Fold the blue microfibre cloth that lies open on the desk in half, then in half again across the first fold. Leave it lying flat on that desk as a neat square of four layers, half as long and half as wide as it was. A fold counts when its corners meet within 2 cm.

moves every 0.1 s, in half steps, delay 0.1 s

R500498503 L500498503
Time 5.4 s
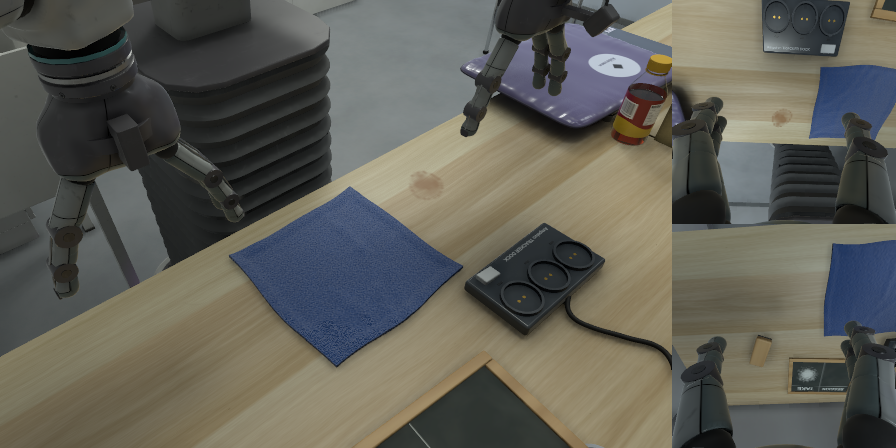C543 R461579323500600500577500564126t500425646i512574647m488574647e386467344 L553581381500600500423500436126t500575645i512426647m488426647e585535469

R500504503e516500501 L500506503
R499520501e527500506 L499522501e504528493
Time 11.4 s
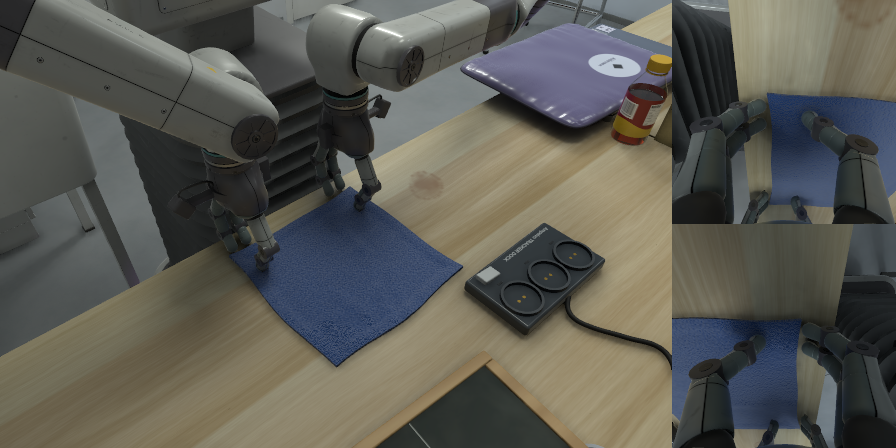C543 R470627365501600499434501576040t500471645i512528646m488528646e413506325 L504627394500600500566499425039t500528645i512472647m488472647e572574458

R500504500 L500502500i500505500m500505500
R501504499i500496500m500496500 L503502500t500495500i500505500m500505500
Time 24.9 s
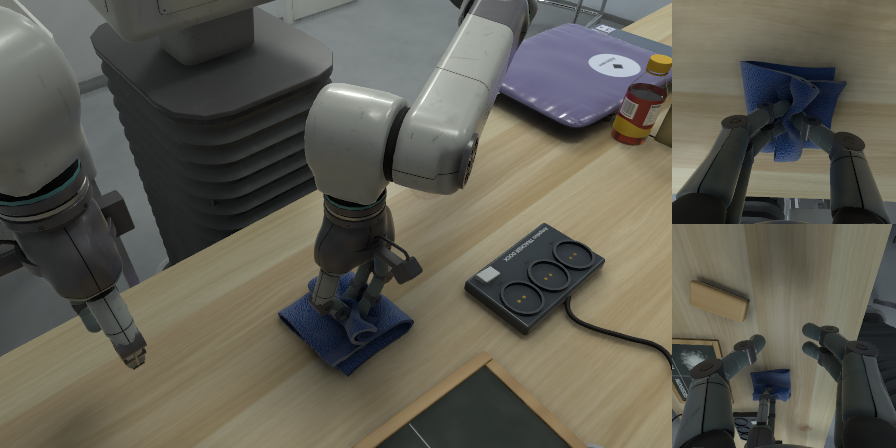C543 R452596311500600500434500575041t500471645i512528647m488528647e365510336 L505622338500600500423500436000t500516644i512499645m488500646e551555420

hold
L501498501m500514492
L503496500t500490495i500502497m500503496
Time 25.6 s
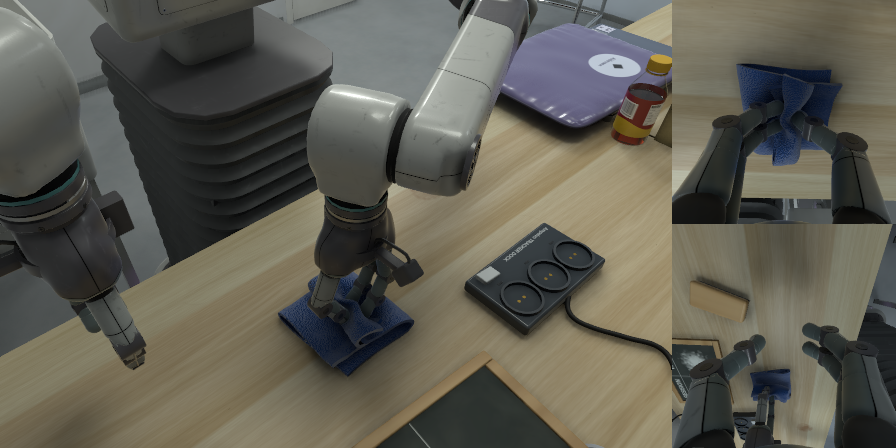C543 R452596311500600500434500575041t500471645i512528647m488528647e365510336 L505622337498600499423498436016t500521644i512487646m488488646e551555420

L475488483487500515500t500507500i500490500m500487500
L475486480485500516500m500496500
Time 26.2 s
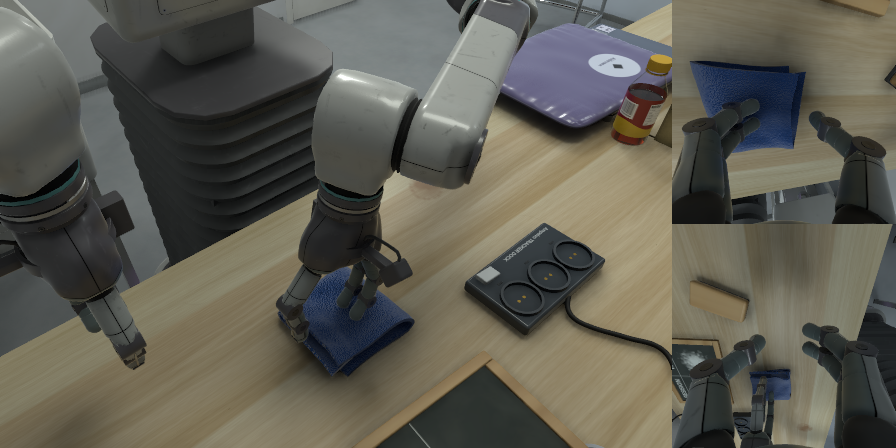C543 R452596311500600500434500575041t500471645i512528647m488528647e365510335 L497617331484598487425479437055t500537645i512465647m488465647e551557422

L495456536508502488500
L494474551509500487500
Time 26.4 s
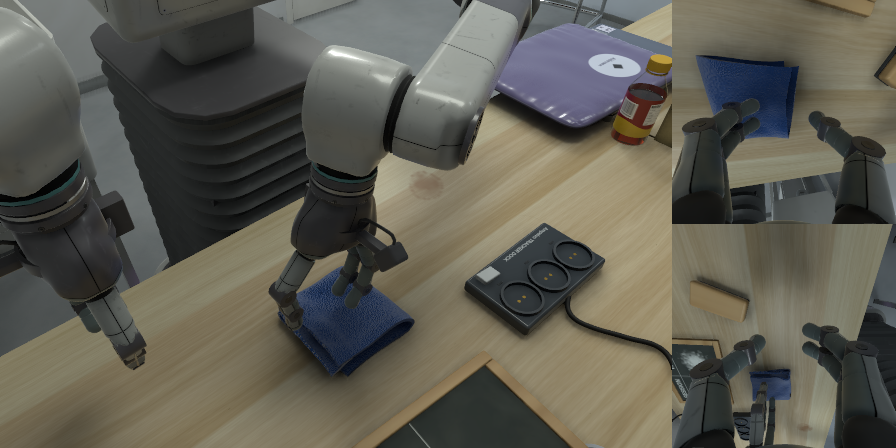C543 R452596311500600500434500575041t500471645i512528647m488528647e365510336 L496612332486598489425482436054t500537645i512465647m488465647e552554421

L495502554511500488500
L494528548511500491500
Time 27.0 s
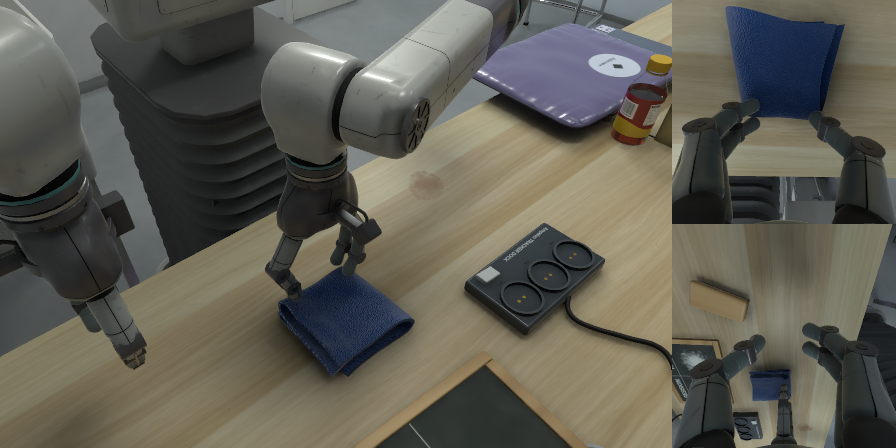C543 R452596311500600500434500575041t500471645i512528647m488528647e365510336 L495618345499600499424499436054t500537645i512465647m488465647e552555421

L500526503
L501508501
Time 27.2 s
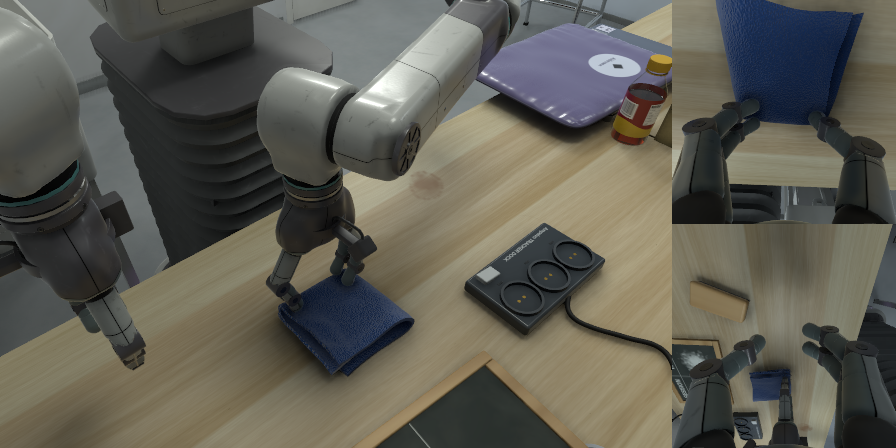C543 R452596311500600500434500575041t500471645i512528647m488528647e365510336 L495623346500600500424500436054t500537645i512465647m488465647e550557421

L501486501
L504464498
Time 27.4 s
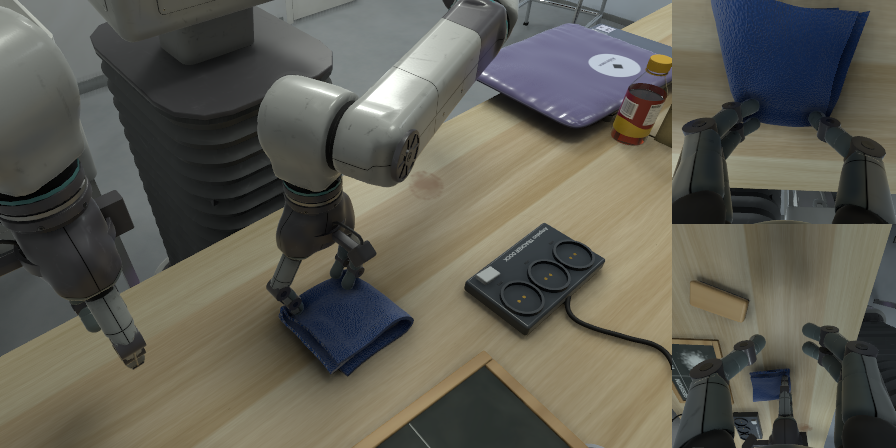C543 R452596311500600500434500575041t500471645i512528647m488528647e365510335 L495624345500600500424500436054t500536645i512465647m488465646e550557421

L524452476
L547456453
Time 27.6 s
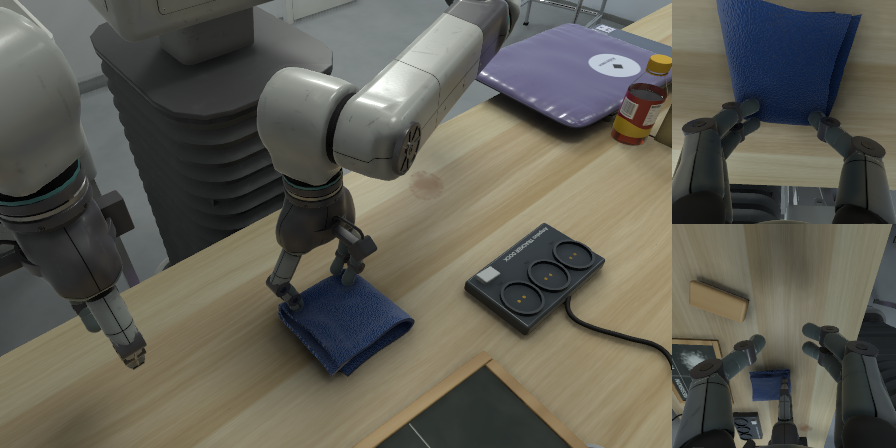C543 R452596311500600500434500575041t500471645i512528647m488528647e365510335 L495621345500600500424500436054t500536645i512465647m488465647e551556421

L558480441
L558506441
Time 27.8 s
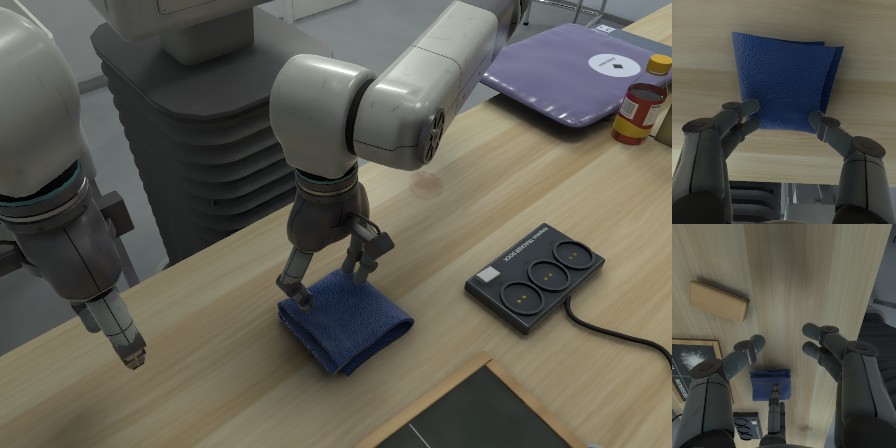C543 R452596311500600500434500575041t500471645i512528647m488528647e365510335 L500616340500600500424500436054t500536645i512465647m488465647e550553420

L539530462
L519538485
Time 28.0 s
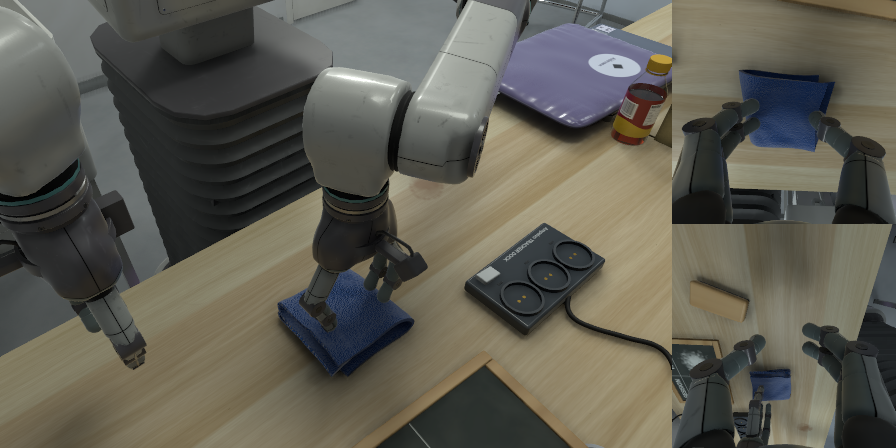C543 R452596311500600500434500575041t500471645i512528647m488528647e365510335 L506617333500600501424500435054t500536645i512465647m488465647e547552417

L505534497
L501520501
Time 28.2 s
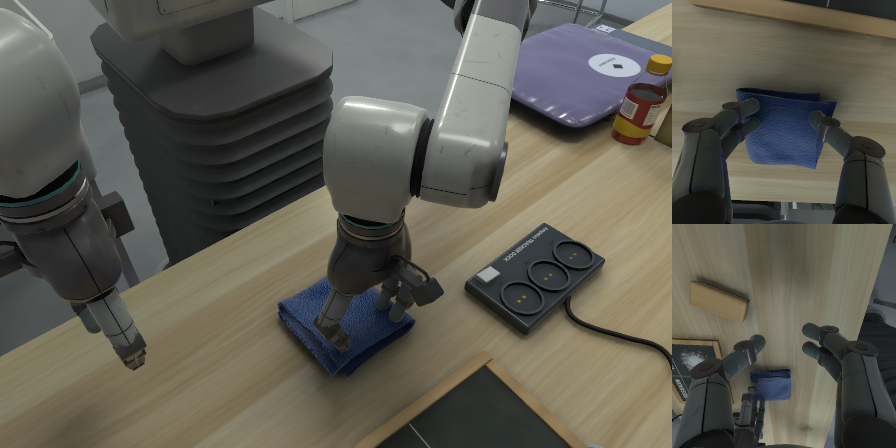C543 R452596311500600500434500575041t500471645i512528647m488528647e365510336 L509622330500600501424500435054t500536645i512465647m488465647e546553417

L500508503
hold
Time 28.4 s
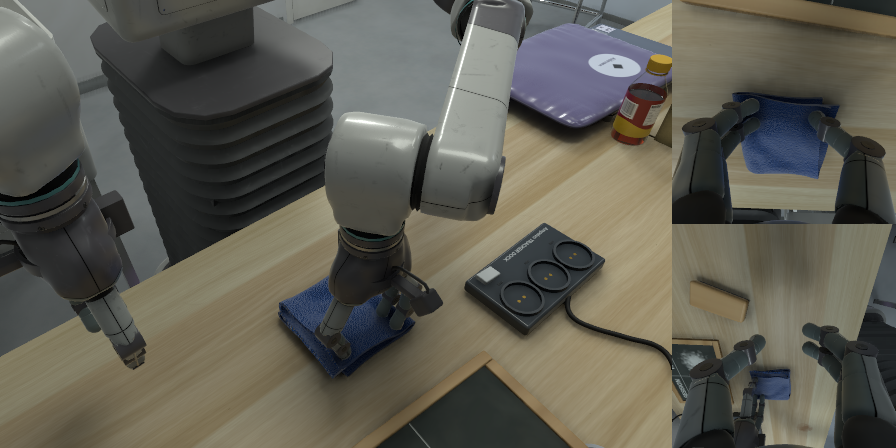C543 R452596311500600500434500575041t500471645i512528647m488528647e365510336 L509624330500600500424500436054t500536645i512465647m488465647e545554417

hold
L500482503t500503500i500497500m500497500
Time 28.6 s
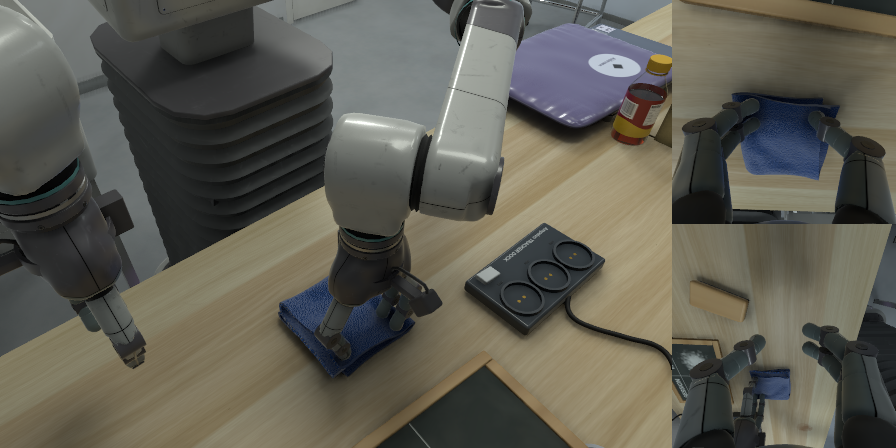C543 R452596311500600500434500575041t500471645i512528647m488528647e365510335 L509624330500600500423500436054t500536645i512465647m488465647e545554417

L502458504t500510501i500490500m500490500
L509432511t500518500i500484500m500482500
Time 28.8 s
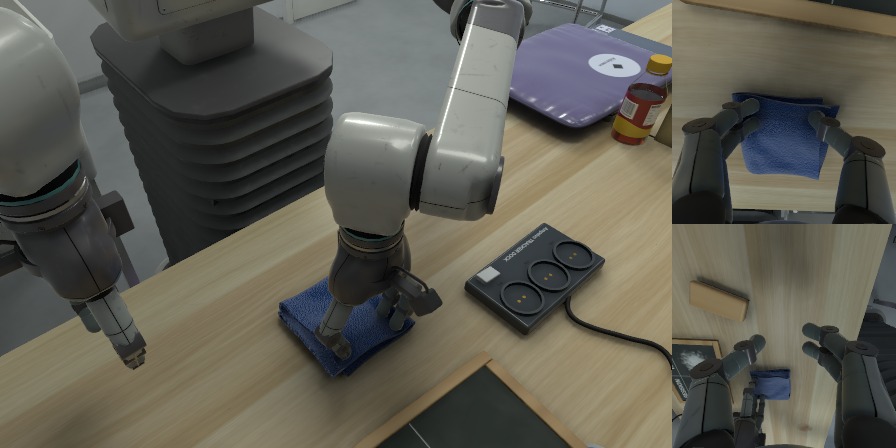C543 R452596311500600500434500575041t500471645i512528647m488528647e365510335 L509623330500600500423500436054t500536645i512465647m488465647e545553417

L517416520t500516500i500484500m500483500
L528416535m500490500
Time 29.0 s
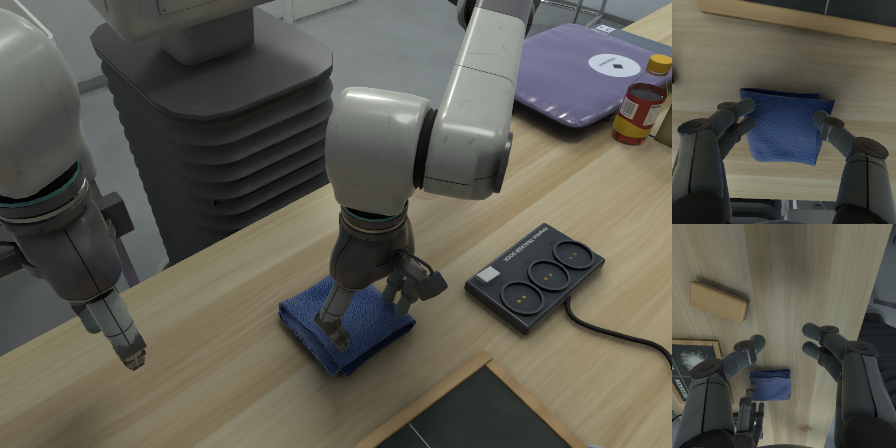C543 R452596311500600500434500575041t500471645i512528647m488528647e365510335 L510616331500600500424500436070t500545646i512457647m488457647e548551417

L540428549t500504500
L553442558t500501500
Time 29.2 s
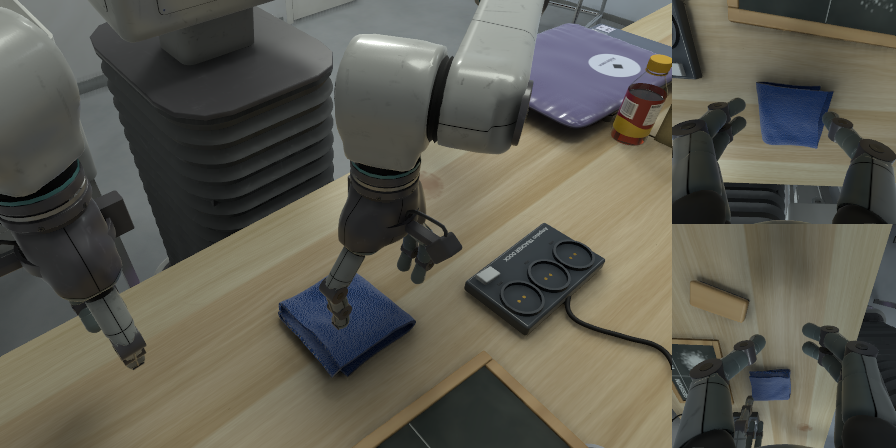C543 R452596311500600500434500575041t500471645i512528647m488528647e365510336 L512607334500600500423500436088t500553646i512449647m488448647e553547420

L559452566e561496552
L562462569
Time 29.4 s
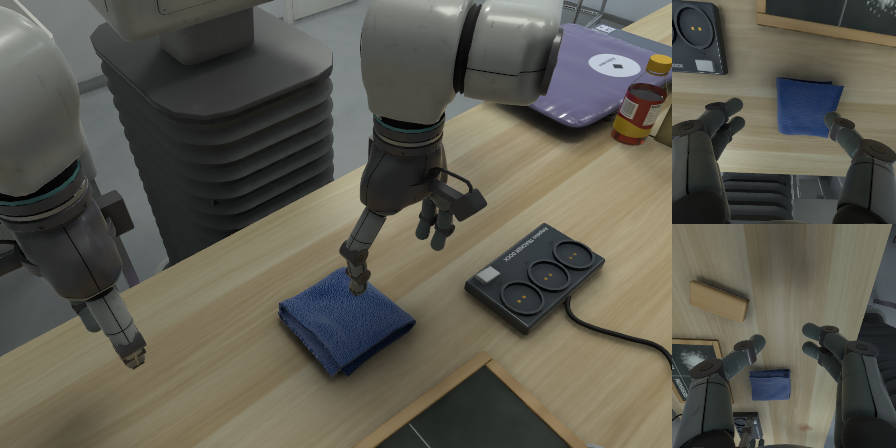C543 R452596311500600500434500575041t500471645i512528647m488528647e365510336 L518601340500600499424500436090t500554646i512447647m488447647e561545425

L561474570
L556480563
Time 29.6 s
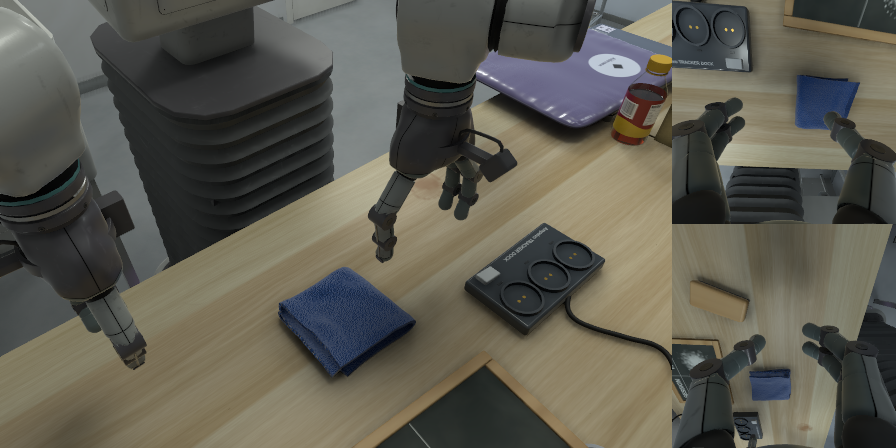C543 R452596311500600500434500575041t500471645i512528647m488528647e365510336 L525597347500600499424500436090t500554646i512447647m488447647e568545432

L547486555
L538490545
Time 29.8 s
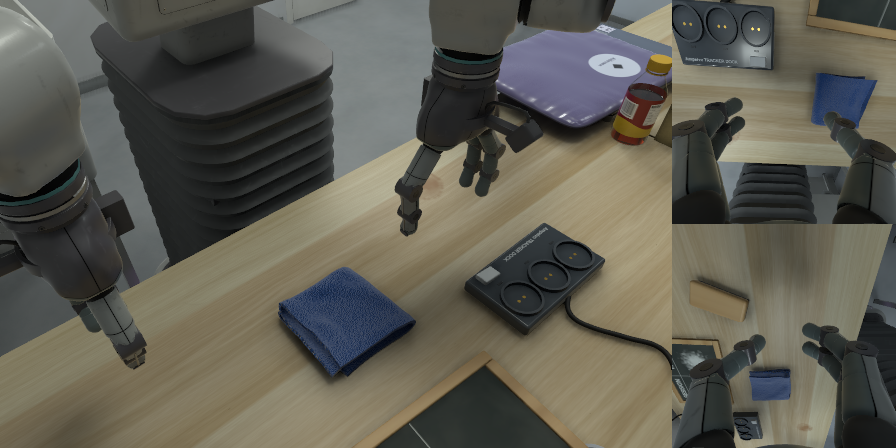C543 R452596311500600500434500575041t500471645i512528647m488528647e365510336 L532595354500600499424500436090t500554646i512447647m488447647e574545439

L529492534
L517494520
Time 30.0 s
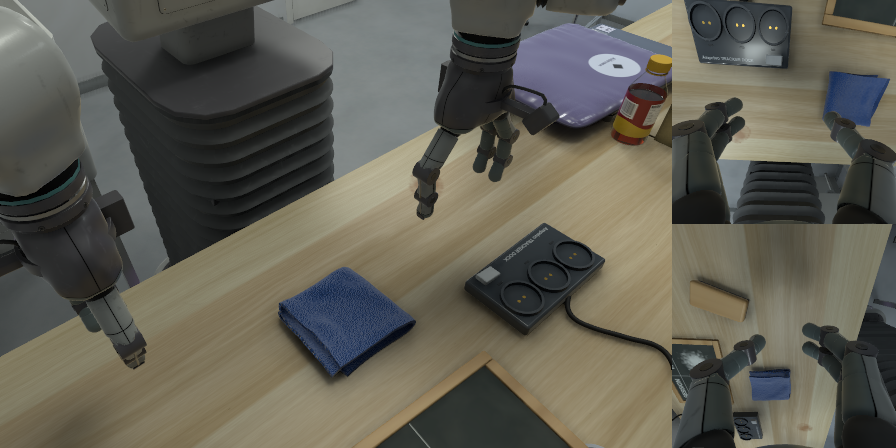C543 R452596311500600500434500575041t500471645i512528647m488528647e365510336 L536594359500600499424500435090t500554646i512447647m488447647e578544443

hold
L500498503
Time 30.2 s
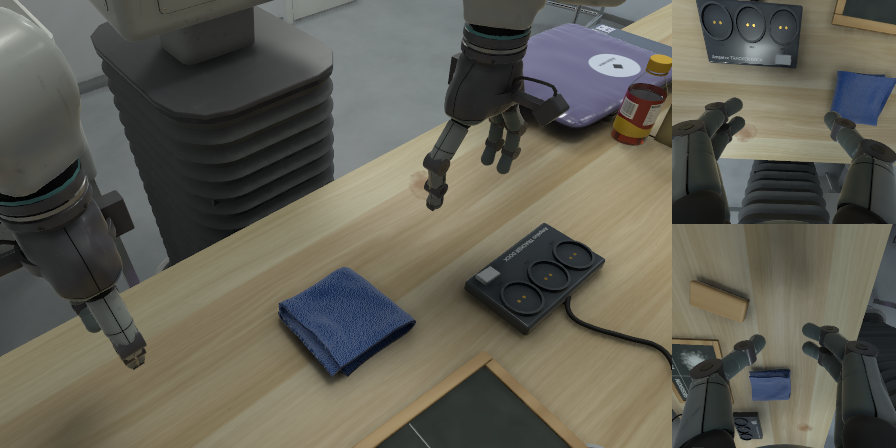C543 R452596311500600500434500575041t500471645i512528647m488528647e365510336 L538593361500600500424500436090t500554646i512447647m488447647e579544446

L500498503
hold
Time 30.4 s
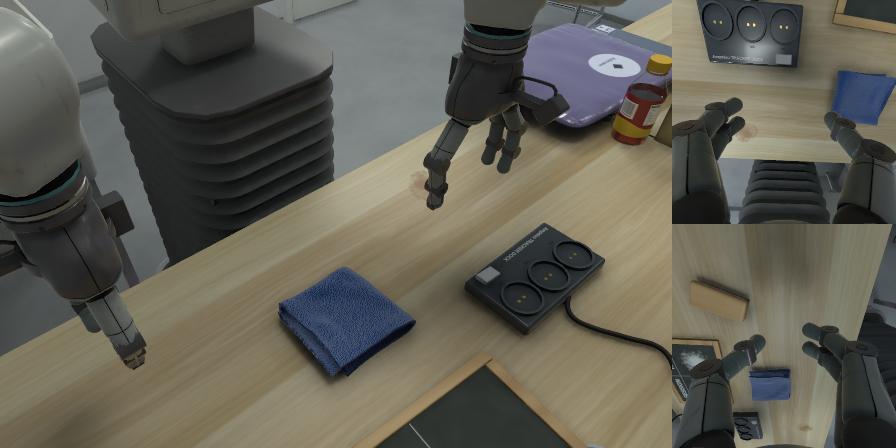C543 R452596311500600500434500575041t500471645i512528647m488528647e365510336 L538594361500600500424500436090t500554646i512447647m488447647e579544446

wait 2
L502496504
hold
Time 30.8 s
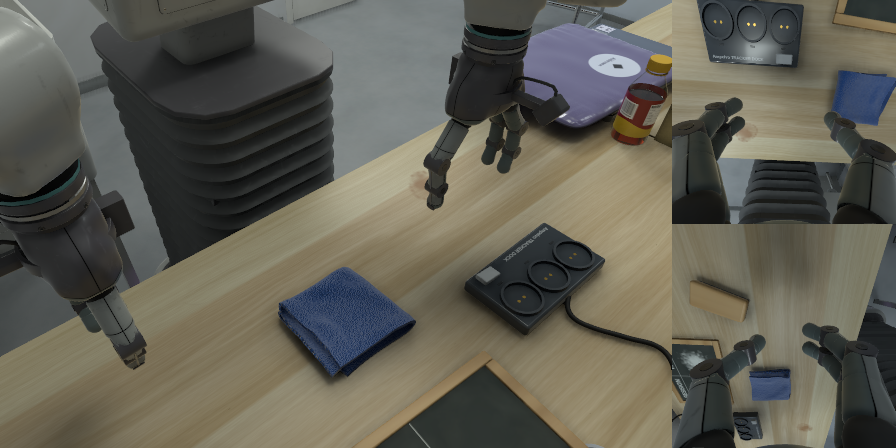C543 R452596311500600500434500575041t500471645i512528647m488528647e365510336 L538594362500600500424500436090t500554646i512447647m488447647e579544446

hold
hold
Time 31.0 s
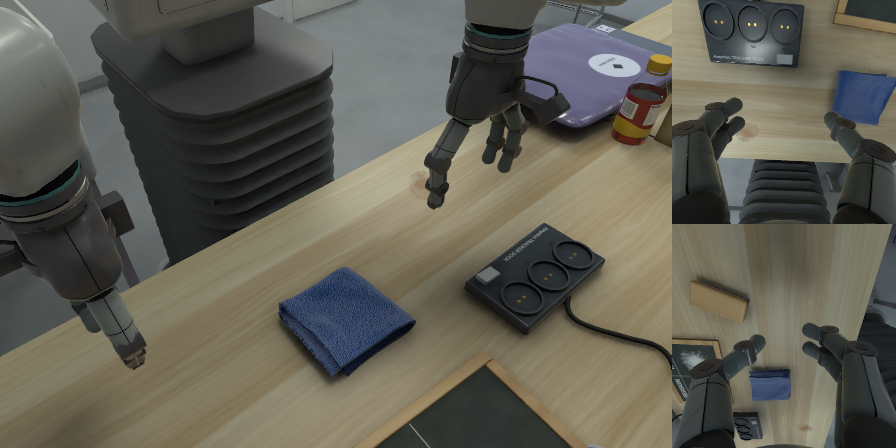C543 R452596311500600500434500575041t500471645i512528647m488528647e365510336 L538593362500600500424500436090t500554646i512447647m488447647e579544446

hold
hold
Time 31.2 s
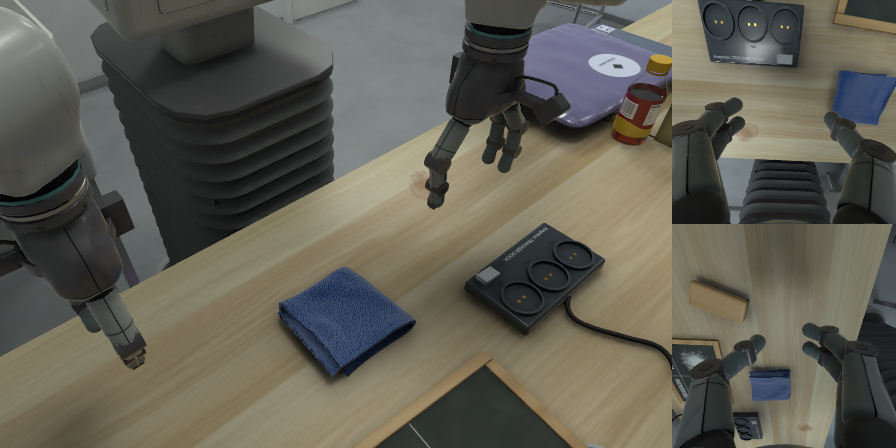C543 R452596311500600500434500575041t500471645i512528647m488528647e365510336 L538593362500600500424500436090t500554646i512447647m488447647e579544446

hold
hold
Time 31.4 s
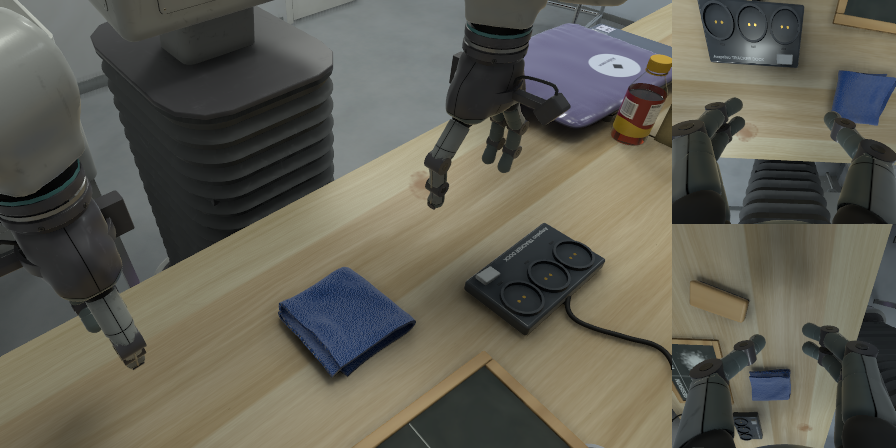C543 R452596311500600500434500575041t500471645i512528647m488528647e365510336 L538593362500600500424500436090t500554646i512447647m488447647e579544446

hold
hold
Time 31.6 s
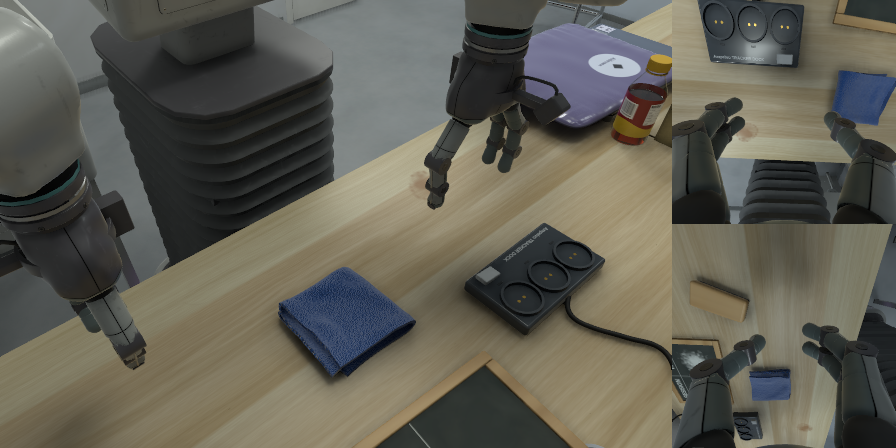C543 R452596311500600500434500575041t500471645i512528647m488528647e365510336 L538593362500600500424500436090t500554646i512447647m488447647e579544446

done
